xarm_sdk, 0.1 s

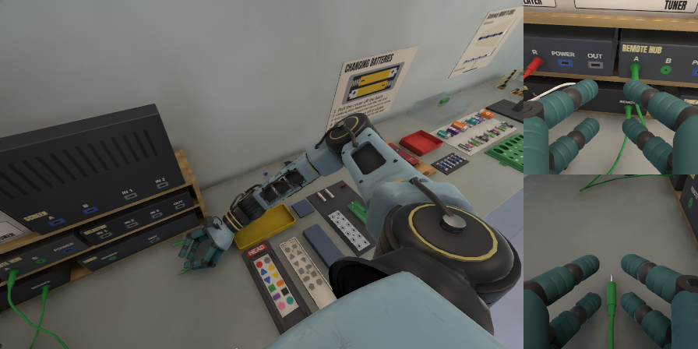R 417 -57 847, 7 93 -37, 100 -8 0, 16, tips 18 -16 131, 19 16 131, -19 16 131, -19 -16 131. L 471 298 978, 95 -8 -31, -9 -100 0, 19, tips 19 18 131, 19 -18 131, -19 -18 131, -19 18 131. Base. Head -40 46. Camera 114 -51 1416, 53 -45 -72, -64 -77 0
right.set_servo_cartesian([416.7, -57.4, 847.0, -179.9, -68.1, 85.6])
right.set_gripper_position(123)
right.move_thumb(18.2, -16.4, 130.9)
right.move_index(18.6, 16.0, 131.0)
right.move_middle(-18.6, 16.1, 130.9)
right.move_ring(-18.6, -16.1, 130.9)
left.set_servo_cartesian([470.9, 298.1, 977.8, -179.8, -71.9, -5.3])
left.set_gripper_position(146)
left.move_thumb(18.5, 17.6, 131.2)
left.move_index(18.6, -17.8, 131.2)
left.move_middle(-18.6, -17.6, 130.9)
left.move_ring(-18.6, 18.1, 131.0)
base.move(0.0, 0.0, 0.0)
head.move(-40.0, 45.9)

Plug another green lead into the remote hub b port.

right.set_servo_cartesian([416.9, -49.9, 843.9, -179.7, -68.4, 85.4])
right.set_gripper_position(107)
right.move_thumb(18.2, -16.5, 131.0)
right.move_index(18.6, 14.9, 131.0)
right.move_middle(-18.6, 15.0, 130.9)
right.move_ring(-18.6, -15.0, 130.9)
left.set_servo_cartesian([471.0, 298.0, 977.8, -179.8, -72.0, -5.3])
left.set_gripper_position(143)
left.move_thumb(18.5, 16.9, 131.0)
left.move_index(18.6, -17.0, 131.1)
left.move_middle(-18.6, -17.2, 130.8)
left.move_ring(-18.6, 18.2, 130.9)
base.move(0.1, 0.0, 0.0)
head.move(-39.9, 45.9)
